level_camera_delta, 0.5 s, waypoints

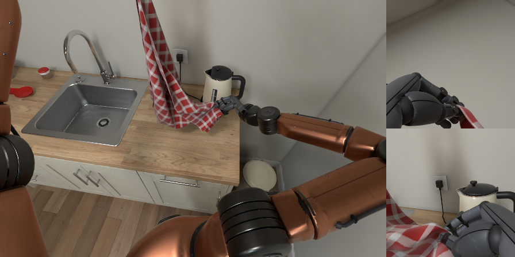R 95 520 511, -83 53 18, 15 -10 98, 0, tips 16 42 101, 17 53 106, 3 44 103, -11 44 102. L -132 54 510, 57 51 65, -20 85 -49, 0, tips 13 -41 104, 19 -45 106, 3 -37 104, -10 -38 103. Head -36 52. Camera 752, 0 79 61, 100 0 0

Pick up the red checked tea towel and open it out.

R498505500499500501500t502526481i500475488m501493497r500500500 L503493499501500501501t507461473i496528485m501509494r500499500
